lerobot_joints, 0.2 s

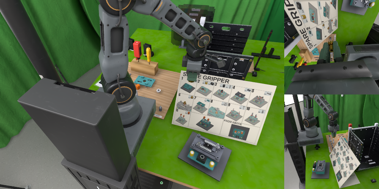R joints 49 1 130 0 49 35, 273 -241 325, 1 0 -100, -99 -11 -1, 13. Torso joints 592. Base. Camera -363 -300 851, 63 31 -71, 37 -93 -7
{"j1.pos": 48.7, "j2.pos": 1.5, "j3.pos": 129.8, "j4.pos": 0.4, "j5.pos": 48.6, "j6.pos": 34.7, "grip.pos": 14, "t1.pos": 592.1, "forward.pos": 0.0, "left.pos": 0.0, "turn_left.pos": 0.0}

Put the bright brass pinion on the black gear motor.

{"j1.pos": 56.8, "j2.pos": 6.4, "j3.pos": 131.5, "j4.pos": -0.2, "j5.pos": 42.1, "j6.pos": 26.5, "grip.pos": 0, "t1.pos": 592.1, "forward.pos": 0.0, "left.pos": 0.0, "turn_left.pos": 0.0}
